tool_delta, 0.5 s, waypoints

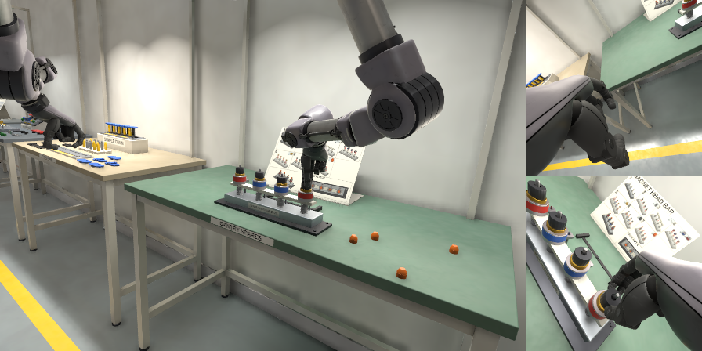R 147 235 929, -1 100 1, 19 -1 98, 23, tips 12 30 124, 22 68 125, 5 67 125, -12 43 56, -28 40 50. L -599 170 934, 0 100 0, -35 0 -94, 26, tips 16 -18 109, 23 -75 110, 5 -43 74, -11 -40 66, -27 -38 59. Base. Camera 1235, 1 23 97, 100 -5 0

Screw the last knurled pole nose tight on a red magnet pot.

R500498498501500503504t500498500i500502500m500502500r500500500l500500500 L500500500500500500501t500500500i500500500m500500499r500500500l500500500 B500500500
